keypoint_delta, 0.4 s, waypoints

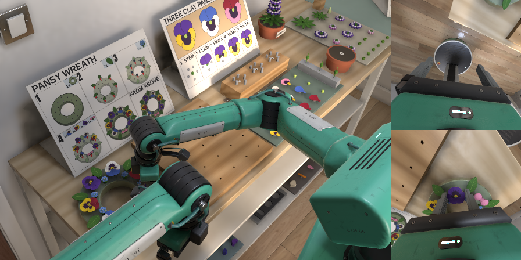R -85 951 695, 0 100 0, 11 0 -99, 44. L 8 787 419, 1 100 -1, 53 0 85, 110. Base. Camera 1019, 3 72 69, 100 -4 0

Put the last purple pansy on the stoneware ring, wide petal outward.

R500510500501500490499500510 L501500500498500501498500501 B500500500
